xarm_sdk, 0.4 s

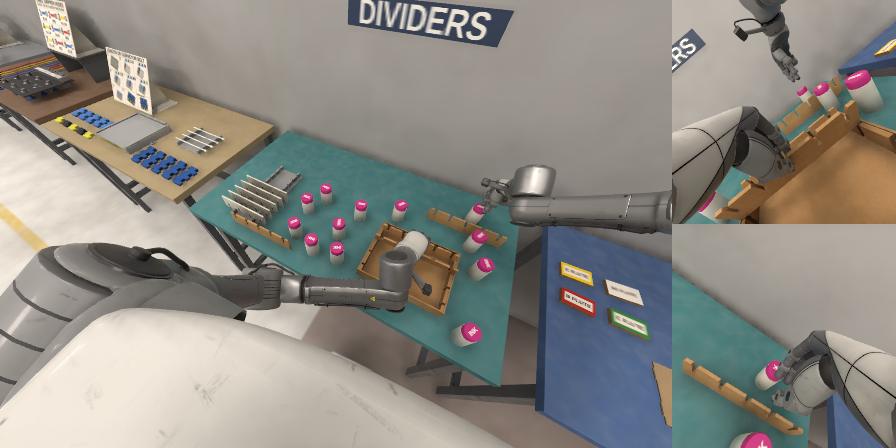R 791 -236 152, -1 1 -100, 99 -13 -1, 16, tips 16 35 134, 26 66 136, 7 67 136, -11 44 71. L 557 -58 91, 36 -6 -93, -91 22 -36, 1, tips 17 -44 134, 24 -62 135, 6 -60 134, -11 -43 71. Base. Camera 124 29 735, 54 24 -81, 41 -91 0
right.set_servo_cartesian([790.6, -235.9, 151.6, -179.6, -0.4, 82.8])
right.set_gripper_position(130)
right.move_thumb(15.9, 34.7, 134.1)
right.move_index(25.7, 66.4, 135.6)
right.move_middle(7.2, 67.2, 135.5)
right.move_ring(-10.6, 43.8, 71.3)
left.set_servo_cartesian([557.1, -58.0, 90.9, -158.9, 1.4, -103.1])
left.set_gripper_position(5)
left.move_thumb(17.4, -43.8, 134.3)
left.move_index(24.3, -61.7, 135.2)
left.move_middle(6.0, -59.5, 133.9)
left.move_ring(-10.7, -43.3, 71.4)
base.move(0.0, 0.0, 0.0)

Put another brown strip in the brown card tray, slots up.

right.set_servo_cartesian([790.7, -236.0, 151.5, -179.6, -0.3, 82.8])
right.set_gripper_position(126)
right.move_thumb(16.2, 34.6, 134.2)
right.move_index(25.8, 66.3, 135.6)
right.move_middle(7.1, 67.2, 135.5)
right.move_ring(-11.4, 43.5, 71.5)
left.set_servo_cartesian([554.0, -57.3, 87.8, -158.8, 1.4, -103.1])
left.set_gripper_position(0)
left.move_thumb(19.2, -54.1, 130.9)
left.move_index(24.3, -55.7, 133.2)
left.move_middle(5.7, -54.8, 131.7)
left.move_ring(-10.7, -43.2, 70.7)
base.move(0.1, -0.1, 0.0)
